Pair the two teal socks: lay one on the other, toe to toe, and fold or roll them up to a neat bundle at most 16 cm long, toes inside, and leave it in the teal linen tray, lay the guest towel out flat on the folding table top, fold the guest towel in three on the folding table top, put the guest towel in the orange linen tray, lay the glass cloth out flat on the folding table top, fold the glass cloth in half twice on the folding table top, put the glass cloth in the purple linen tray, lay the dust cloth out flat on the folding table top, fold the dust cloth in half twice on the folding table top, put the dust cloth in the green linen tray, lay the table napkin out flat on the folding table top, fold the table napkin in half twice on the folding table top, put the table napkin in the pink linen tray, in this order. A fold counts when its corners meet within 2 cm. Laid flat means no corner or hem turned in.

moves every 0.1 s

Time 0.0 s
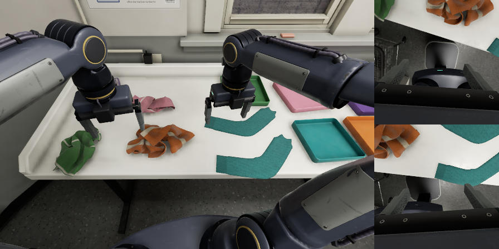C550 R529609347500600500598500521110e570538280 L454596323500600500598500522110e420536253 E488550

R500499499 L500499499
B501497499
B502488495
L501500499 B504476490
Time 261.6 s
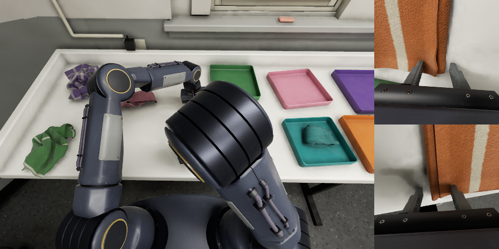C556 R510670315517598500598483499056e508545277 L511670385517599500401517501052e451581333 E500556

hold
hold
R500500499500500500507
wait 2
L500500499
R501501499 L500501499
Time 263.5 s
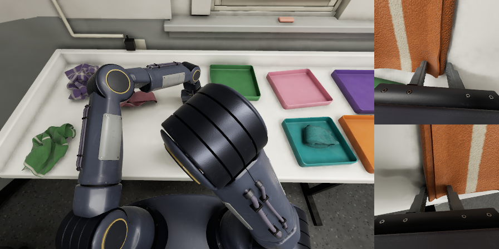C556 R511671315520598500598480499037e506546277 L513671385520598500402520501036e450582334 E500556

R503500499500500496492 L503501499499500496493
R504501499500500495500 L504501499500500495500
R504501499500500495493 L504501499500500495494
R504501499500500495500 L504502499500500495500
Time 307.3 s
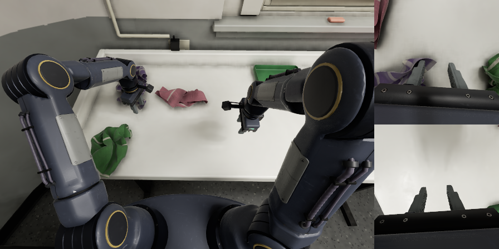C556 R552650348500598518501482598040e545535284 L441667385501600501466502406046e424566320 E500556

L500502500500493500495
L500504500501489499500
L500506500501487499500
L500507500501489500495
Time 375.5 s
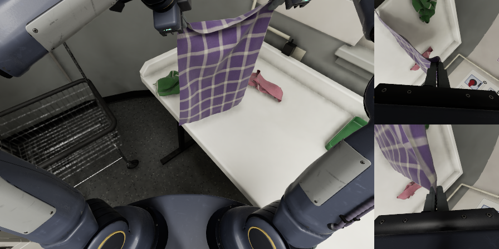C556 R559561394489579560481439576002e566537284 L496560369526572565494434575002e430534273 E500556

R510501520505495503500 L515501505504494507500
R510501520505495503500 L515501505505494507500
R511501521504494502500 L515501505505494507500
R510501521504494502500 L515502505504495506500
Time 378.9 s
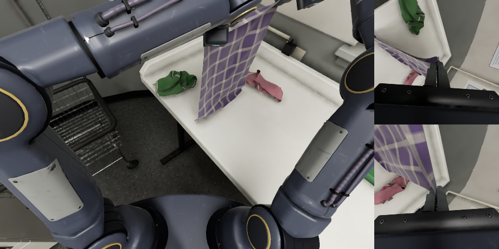C556 R571566412471569566472428564002e573546299 L513566370497564576498423564002e450535282 E500556

R507512486 L508513483499501501500
R507512486499500499500 L508513484
R507513486499499499500 L507514484500501500500
R507513485499499499500 L507514484500501501500
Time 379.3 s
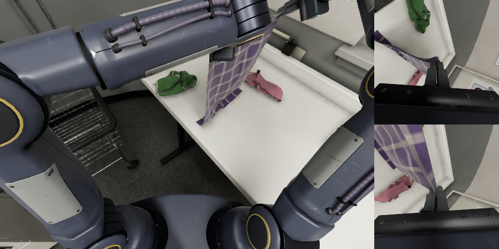C556 R575572406471570565471429564002e576543293 L517572364497565576499424565002e451534281 E500556

R507513486 L508513484499501501500
R507514486499500499500 L508515485
R507515486499499499500 L507516485499501500500
R506515485 L507516485
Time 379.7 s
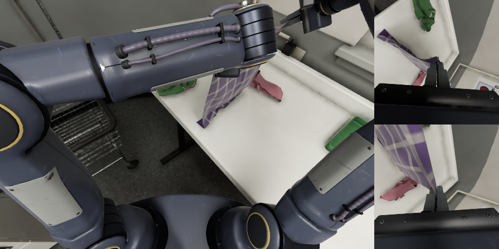C556 R578578401471572563470430565002e578542287 L521578358497566575501425566002e452534280 E500556

R507514486 L507514485500502501500
R507515486499500499500 L508515485
R507516487499499499500 L508516486499501501500
R507516487499499499500 L507517487499501500500
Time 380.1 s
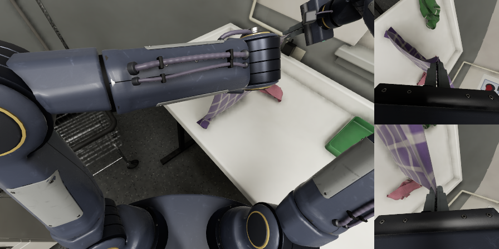C556 R581584397471572563469431565002e579540283 L524584353498566575503425566002e454534279 E500556

R507517487499499499500 L507517487e509499492
R506516486 L506517486500501501500e515496481
R506517486499499499500 L506516486499501501500e518496475
R505513489 L505513489e515497478
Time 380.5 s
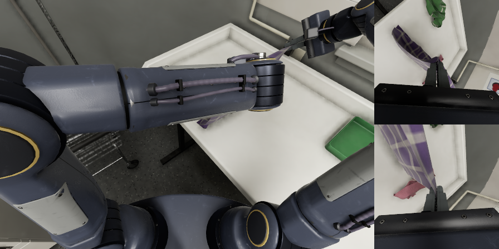C556 R584592391471573561468432566002e580540280 L527592348498567574505426567002e459533273 E500556

R503510492 L503509493500501500500e511499485
R501504496 L500505496e506500492
hold
hold
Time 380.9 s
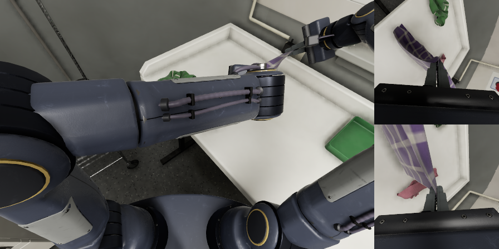C556 R585595389471574561467432566002e581540279 L528595346499567574505426567002e462532269 E500556

hold
L499499499
hold
hold
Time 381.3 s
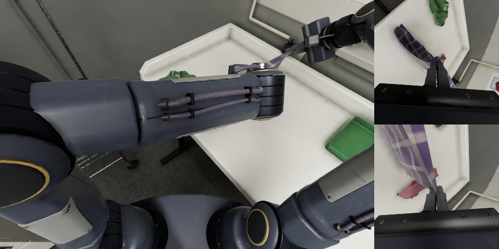C556 R586595389471574561467432566002e581540279 L528595346499567574505426567002e462532269 E500556

hold
hold
hold
hold
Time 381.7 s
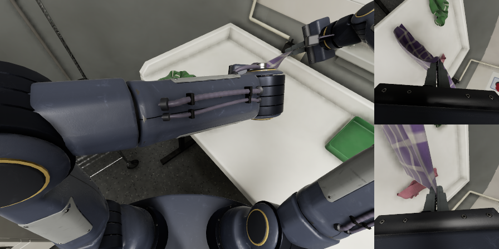C556 R586595389471574561467432566002e581540279 L528595346499567574505426567002e462532269 E500556

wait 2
R499499499
L499499500 B499500501
R500499500 L499499501 B498499502
R500499500500501500500 L499499501 B497498502
R501499501 L500499501500501500500 B497498502
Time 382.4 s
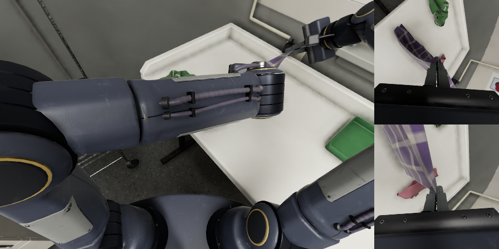C556 R586595390471574561468433566002e581540279 L529595347499567574505426567002e462532269 E500556

L499500502 B496498503
R500499502 L499500503 B495498504
R500498502500501500500 L499499503500501500500 B494497505
R501498502 L500499504 B494497505
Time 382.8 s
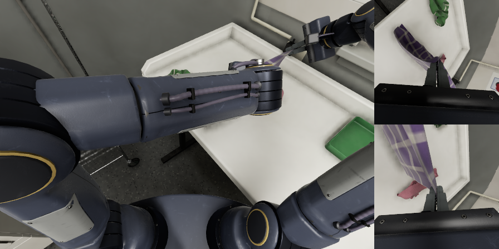C556 R587594391472574561469433567002e581540280 L529595348500567574506426567002e462533270 E500556

R502499502500501500500e496500505 L500499505501501500500 B493497505
R502500503500501499500e497500505 L500499506501501500500 B492496506
R501499503500501499500e499501504 L499499506500502500500 B491496507
R502498503500502500500e500501504 L500499506 B491496507
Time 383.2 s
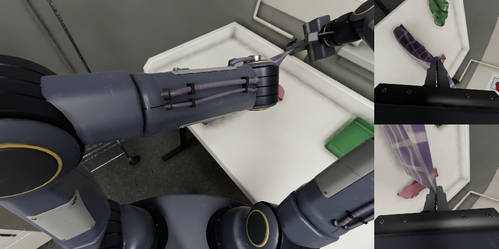C556 R588595392473574561469433567002e580540282 L529595351501567574508426567002e463533271 E500556

R502499504 L500499507500502500500 B491495507
R502498505501502500500 L500499507 B490495508
R504499505 L501500508500502500500 B489495509
R503499504500502500500 L500499508 B488494509
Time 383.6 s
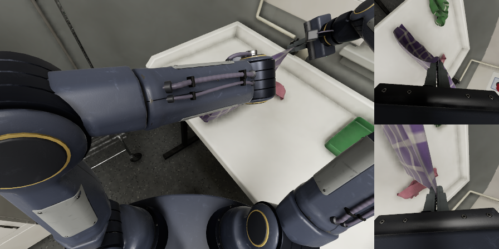C556 R589595394474574562471432568002e580541284 L530595354503567574509426567002e463533273 E500556

R502499505500502499500 L500499509501502499500 B488494510
R504499505500502499500 L502499509501502500500 B488494510
R504498505501502500500 L500499510500502500500 B487494510
R504499505500502500500 L501499510500502500500 B486493511
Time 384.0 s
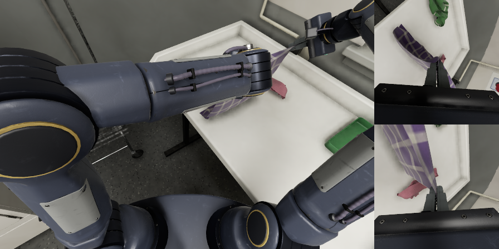C556 R591595397476574563473433569002e580542286 L530595359505567574511426566002e464534276 E500556

R505498505500502500500 L502499509500503500500 B486493511
R504499507500502500500 L501499511 B486492512
R505499506501502500500 L501499511500502500500 B486493511
R504499506500503500500 L502499512501503500500 B485493512
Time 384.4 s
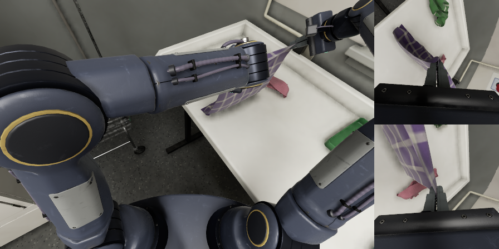C556 R593595400478574564476433570002e580543289 L531595364507567574513426566002e464535278 E500556

R505498505500503499500 L502499511501503499500 B485493512
R504498506500502499500 L502499511500503499500 B484492512
R506499507501502500500 L503499512500502500500 B484492512
R506499507501503500500 L503499512500502500500 B484492513
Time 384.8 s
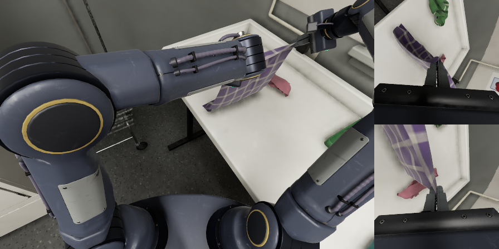C556 R596595403480574565478432570002e580545292 L533595370510567574516426565002e465536282 E500556

R506499506500503500500 L502499511500503500500 B484492513
R505499507500502500500 L501499512500503500500 B484492513
R506499506500502500500 L503499512501503500500 B484492513
R506498506500503499500 L503499512501503500500 B484492513
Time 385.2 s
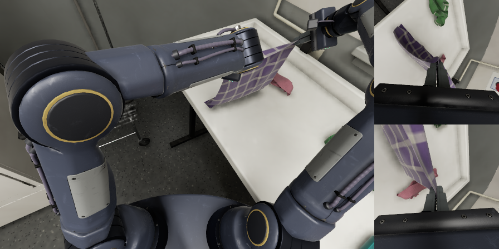C556 R599595406482574565481433571002e581547295 L534595375513567573518426565002e467537284 E500556

R506499506500503499500 L503499512 B483491513
R506499506501503500500 L503499511500502500500 B483492513
R507499506501503500500 L504499511500503500500 B483492513
R506498506 L503499512500503499500 B484492513
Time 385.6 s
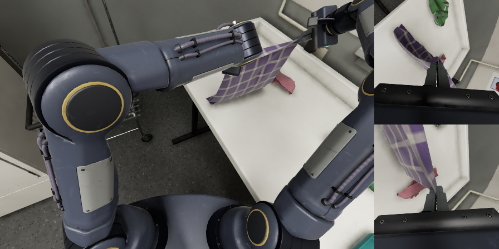C556 R602595410486574566484432572002e580548298 L536595381516567573521426564002e468539289 E500556

R505499506500502499500 L503499512500503499500 B484492513
R506499506500503500500 L504500512500503500500 B484492513
R506498505500503500500 L504498511 B484492512
R506498505500502500500 L503498511501502500500 B485492512
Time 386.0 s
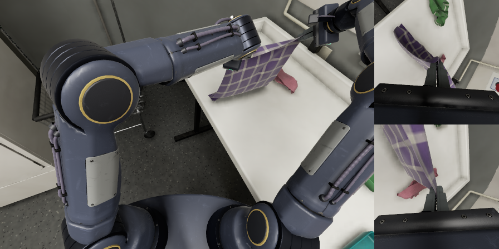C556 R605595412488574566486433573002e581550301 L538595386518567572523426563002e469542293 E500556

R506499505500502500500 L504499510501503500500 B485493512
R505499505500502500500 L503499511500503500500 B485493511
R505499505500502499500 L503500510500502500500 B485493511
R507498504501503499500 L504499509500502500500 B486492511
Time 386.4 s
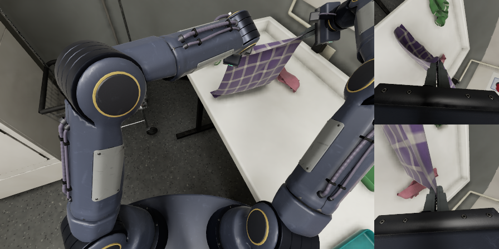C556 R608595415490574566488433573002e581553304 L540595391521567571525426562002e470544297 E500556

R506499504 L504498509501502500500 B487493511
R505499505500502500500 L503499510500502500500 B486493511
R505498504500502500500 L503499509500502499500 B487494511
R504498502500502500500 L503499507500502499500 B488494510
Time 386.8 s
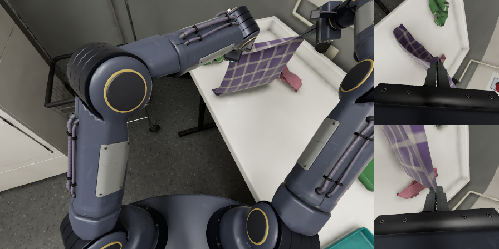C556 R610595417492574567491433573002e581555307 L542595395523567570526426562002e471546301 E500556

R504499503500502500500 L503499508501502500500 B488494509
R504499504 L503499508501502500500 B488494509
R505498503501502500500 L504498506500502500500 B489495509
R504499502 L503499506500502500500 B490495508
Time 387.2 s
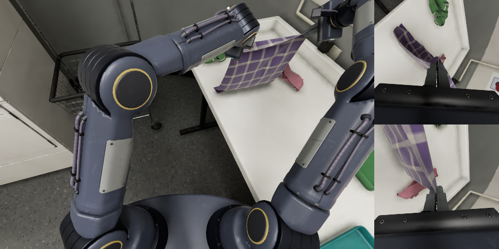C556 R612595419494574567493432573002e582557309 L544595398525567570528426561002e472549303 E500556

R503499502500501499500 L501499507 B491495507
R503499502500501499500 L502500506500501500500 B491495507
R503499502500502500500 L503499504500502500500 B492496507
R502499501 L501498504 B492497506
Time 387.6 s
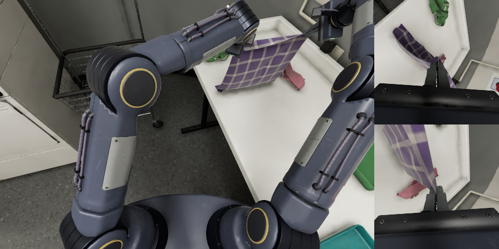C556 R614595420495574567495433574002e582559311 L545595401526567569530426560002e473551306 E500556

R502498501 L501499504 B493497505
R502498501 L501500504501501500500 B494497505
R502499501500501500500 L502499502 B495497505
R501500501 L500499503500501500500 B495498504
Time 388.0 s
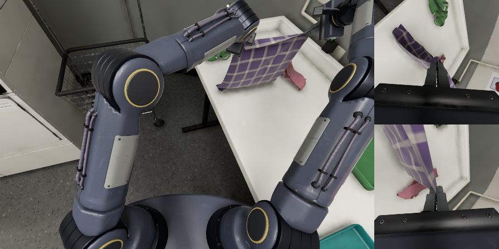C556 R615595421496574567495433574002e583561312 L546595403527567569530426560002e474553307 E500556

R500498500 B496498503
R500497499501501499500 L499498501 B497498502
R500499499 L501499500 B497499502
hold
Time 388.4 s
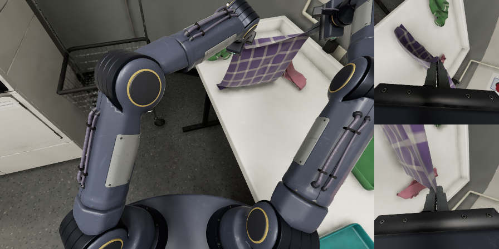C556 R616595421497574567496433574002e583561312 L547595404527567569531426560002e475554308 E500556

R499498499500500500500 L499499499
hold
hold
hold
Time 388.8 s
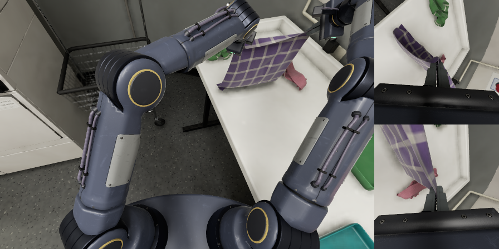C556 R616595422497574567496433574002e583562312 L547595404527567569531426560002e475554308 E500556

hold
hold
hold
hold
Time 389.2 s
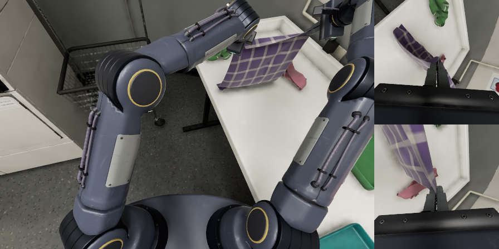C556 R616595422497574567496433574002e583562312 L547595404527567569531426560002e475554308 E500556

hold
hold
hold
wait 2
R499496498 L499497499
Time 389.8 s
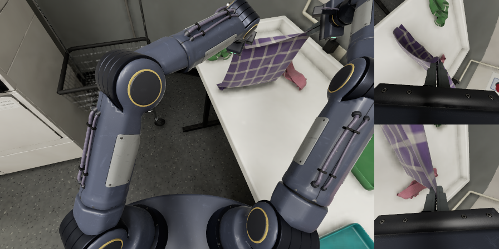C556 R616595422497574567496433574002e583562312 L547595404527567569531426560002e475554308 E500556

R499490498e500494502 L499490499e501493501
R499482499e500485502 L499482498e501484501
R498474499e501480502 L498474498e500478501
R498472498e501481503 L498473498e501479501
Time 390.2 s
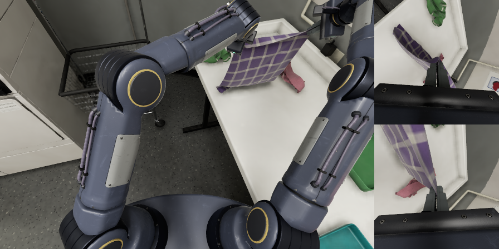C556 R616594422497574567496433574002e583561312 L547595404527567569531426560002e475553308 E500556

R499474498e500482503 L498474499e501480502
R499479499e500482503 L499479499e501481502
R499485499e501481501 L499485499e501481502
hold
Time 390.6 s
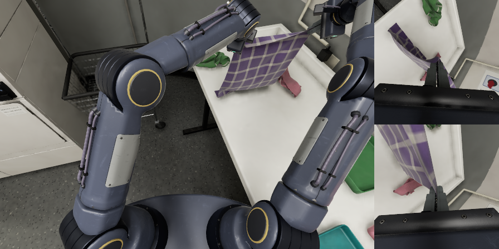C556 R616594422497574567496433574002e583561313 L547594404527567569531426560002e475553308 E500556

hold
hold
hold
hold
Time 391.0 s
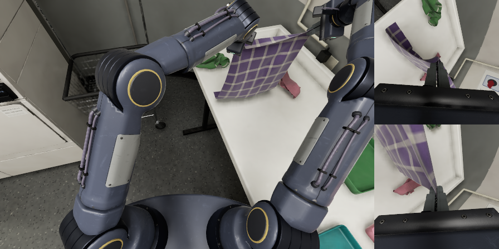C556 R616595422497574567496433574002e583562312 L547595404527567569531426560002e475554308 E500556

hold
B495500500
B482499500
B465498500
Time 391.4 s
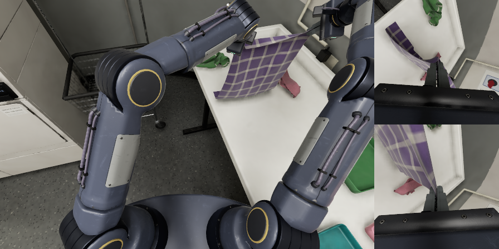C556 R616596421497574567496433574002e583562310 L547596403527567569531426560002e475554306 E500556

B453498500
B450498500
B456498500
B468498500
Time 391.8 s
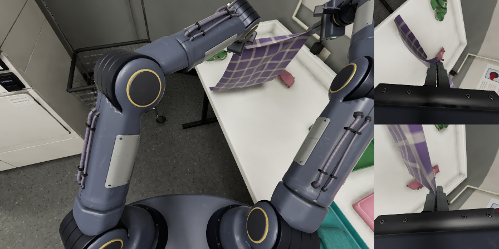C556 R616594421497573568496432573002e583562311 L547594404527567569531426559002e475554307 E500556

B485499500
hold
hold
hold
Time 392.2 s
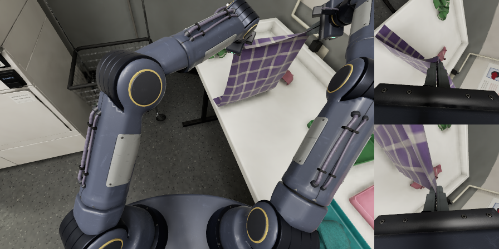C556 R616595422497574567496433574002e583562312 L547596404527567569531426560002e475554308 E500556

hold
hold
hold
hold
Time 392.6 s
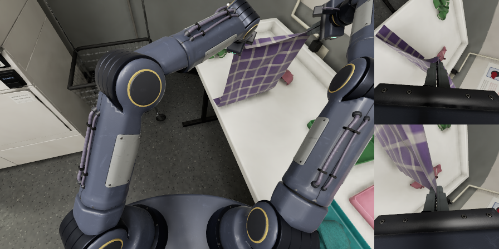C556 R616595422497574567496433574002e583562312 L547595404527567569531426560002e475554308 E500556

L499499499
hold
hold
hold
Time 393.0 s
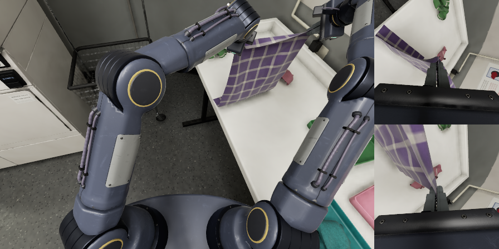C556 R616595422497574567496433574002e583562312 L547595404527567569531426560002e475554308 E500556

hold
hold
hold
hold
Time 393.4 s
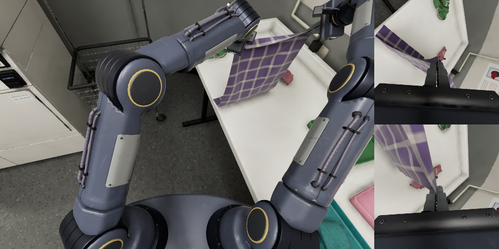C556 R616595422497574567496433574002e583562312 L547595404527567569531426560002e475554308 E500556

hold
hold
hold
hold
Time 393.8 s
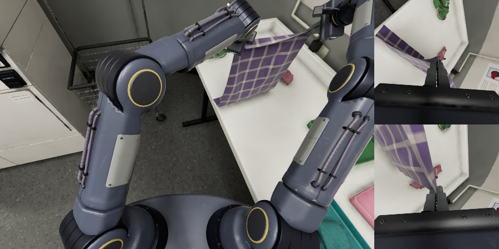C556 R616595422497574567496433574002e583562312 L547595404527567569531426560002e475554308 E500556

hold
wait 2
Le497503505
Le492506510
Le490508513
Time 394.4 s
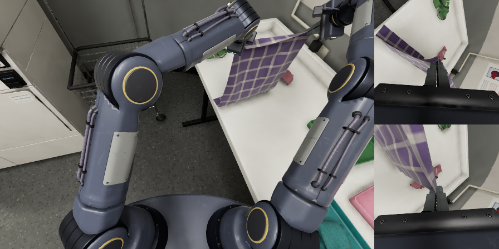C556 R616595422497574567496433574002e583562312 L547595404527567569531426560002e473555309 E500556

Le490509514
Le490510514
Le490511514
Le491512514
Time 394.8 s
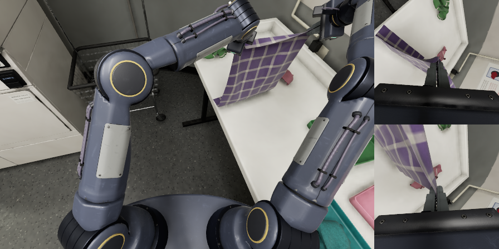C556 R616595422497574567496433574002e583562312 L547595404527567569531426560002e469558315 E500556

Le492513514
L499500498e493514514
R500502495 L499503495e494509509
R501507490 L501507490
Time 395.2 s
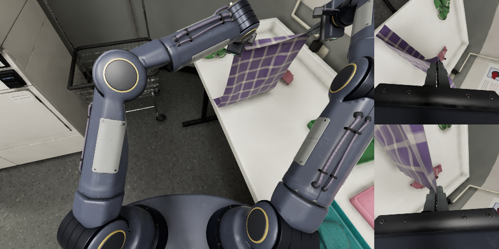C556 R617596421497574567496433574002e583561312 L547596403527567569531426560002e466562319 E500556

R503512485 L503512484500501500500
R504517481499499500500 L504516480499501501500
R504520479 L504520479
R504520479498499500500 L505520479499500501500
